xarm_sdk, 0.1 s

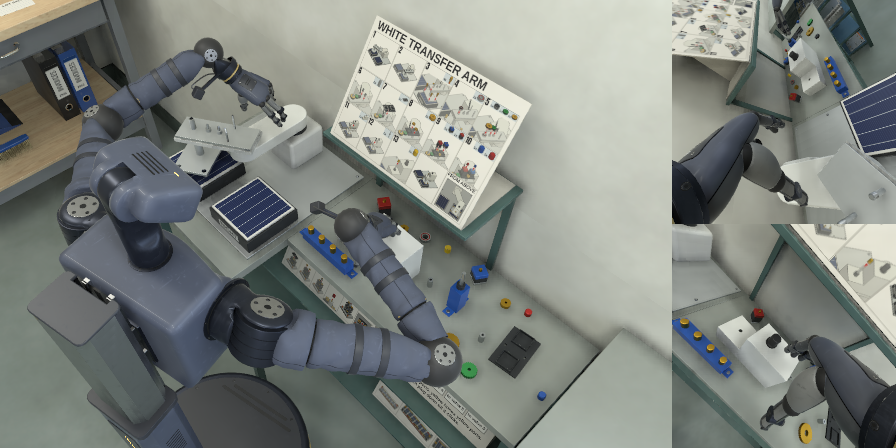R 460 -220 950, 0 0 -100, 100 0 0, 96, tips 15 -12 123, 21 106 124, 4 106 125, -13 107 122, -28 104 102. L 636 233 1014, 29 2 -96, -10 100 0, 96, tips 15 12 123, 24 -105 124, 6 -106 125, -10 -40 66, -21 -39 60. Base. Camera -285 -642 2101, 51 36 -78, 55 -83 -2
right.set_servo_cartesian([460.3, -220.1, 950.2, -180.0, 0.0, 89.9])
right.set_gripper_position(850)
right.move_thumb(15.0, -12.0, 123.1)
right.move_index(21.1, 105.6, 124.2)
right.move_middle(4.0, 106.3, 125.3)
right.move_ring(-12.5, 106.7, 121.6)
right.move_little(-28.1, 104.4, 102.2)
left.set_servo_cartesian([636.4, 233.4, 1014.3, -179.8, 17.1, -174.3])
left.set_gripper_position(850)
left.move_thumb(15.1, 12.3, 123.0)
left.move_index(24.0, -105.4, 124.3)
left.move_middle(5.9, -106.2, 125.3)
left.move_ring(-10.1, -39.8, 66.4)
left.move_little(-21.0, -39.3, 59.9)
base.move(0.0, 0.0, 0.0)

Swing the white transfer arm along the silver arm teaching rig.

right.set_servo_cartesian([460.3, -220.0, 950.2, -180.0, 0.0, 89.9])
left.set_servo_cartesian([658.5, 248.3, 993.7, -180.0, 19.6, -183.2])
left.move_thumb(15.1, 12.0, 123.1)
left.move_index(23.6, -105.5, 124.3)
left.move_middle(5.5, -106.2, 125.3)
left.move_ring(-10.1, -40.5, 66.1)
left.move_little(-21.0, -39.4, 60.2)
